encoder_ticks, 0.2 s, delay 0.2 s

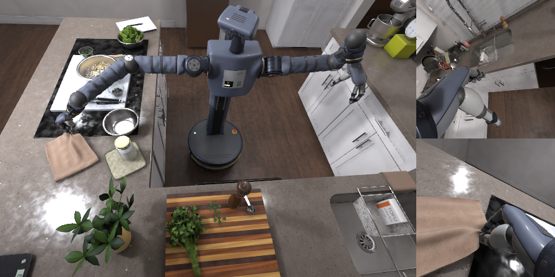R joints 46 94 -53 55 68 -58 70, 352 -875 53, 23 -2 -97, -8 -100 1, 0, tips 15 38 124, 16 54 126, 6 45 63, -10 43 56, -22 42 51. L joints 146 78 -91 108 87 -115 46, 379 440 345, 0 0 -100, -91 -42 0, 96, tips 15 12 123, 21 -106 124, 4 -106 125, -13 -107 122, -28 -104 102. Torso joints 654. Camera 984 -281 965, -52 11 -85, 9 99 7
2577,3119,1449,2670,2816,1391,2840,0,15,38,124,16,54,126,6,45,63,-10,43,56,-22,42,51,3712,2941,1009,3275,3038,740,2576,96,15,12,123,21,-106,124,4,-106,125,-13,-107,122,-28,-104,102,654

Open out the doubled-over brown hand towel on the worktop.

2592,3239,1287,2787,2884,1430,2920,0,19,74,106,23,20,106,6,45,63,-10,43,56,-21,41,51,3712,2941,1009,3275,3038,741,2576,96,15,12,123,21,-106,124,4,-106,125,-13,-107,122,-28,-104,102,654
